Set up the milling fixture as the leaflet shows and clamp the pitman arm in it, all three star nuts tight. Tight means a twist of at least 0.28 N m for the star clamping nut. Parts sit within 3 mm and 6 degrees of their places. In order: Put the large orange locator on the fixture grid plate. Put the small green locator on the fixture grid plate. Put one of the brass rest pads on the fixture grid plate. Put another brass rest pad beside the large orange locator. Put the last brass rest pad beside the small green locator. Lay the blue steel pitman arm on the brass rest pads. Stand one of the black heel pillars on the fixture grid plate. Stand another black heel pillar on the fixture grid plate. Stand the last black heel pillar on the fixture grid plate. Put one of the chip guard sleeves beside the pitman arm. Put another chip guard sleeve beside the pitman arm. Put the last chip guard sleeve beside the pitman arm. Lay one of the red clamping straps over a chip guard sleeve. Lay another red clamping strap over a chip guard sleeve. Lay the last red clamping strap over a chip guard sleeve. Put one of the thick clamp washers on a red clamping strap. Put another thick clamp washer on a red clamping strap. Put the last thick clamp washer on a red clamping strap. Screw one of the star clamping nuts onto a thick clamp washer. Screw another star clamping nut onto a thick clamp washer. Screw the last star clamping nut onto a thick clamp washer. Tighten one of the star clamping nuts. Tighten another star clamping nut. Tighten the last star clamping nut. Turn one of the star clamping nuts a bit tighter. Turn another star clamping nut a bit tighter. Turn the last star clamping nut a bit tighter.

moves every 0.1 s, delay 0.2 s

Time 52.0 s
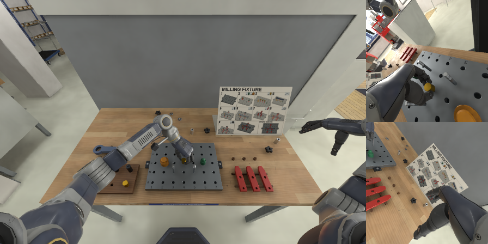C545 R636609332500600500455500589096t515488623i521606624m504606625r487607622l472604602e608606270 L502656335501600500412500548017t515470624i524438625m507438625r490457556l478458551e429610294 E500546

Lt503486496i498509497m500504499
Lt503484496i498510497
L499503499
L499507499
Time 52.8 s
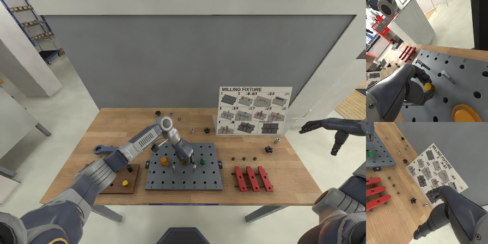C545 R636609332500600500455500589096t515488623i521606624m504606625r487607622l472604602e608606270 L502659335501600500412501548016t515470624i524438625m507438625r490457556l478458551e429610294 E500546

Li499506498
Lt502488497i499508498m500502499
Lt502487496m500503498
hold
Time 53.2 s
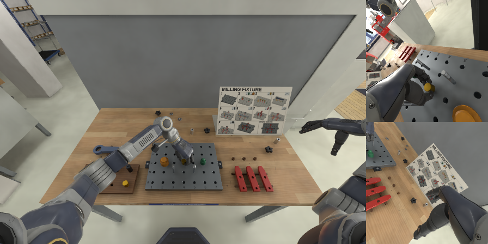C545 R636609332500600500455500589096t515488623i521606624m504606625r487607622l472604602e608606270 L502658335501600500412501548017t515470624i524438625m507438625r490457556l478458551e429610294 E500546

Lt502491498i499506498m500502499
Lt501497499i499502499m500501500
L499498498t500501500i500499500m500499500
Lt500502500i500498500m500498500
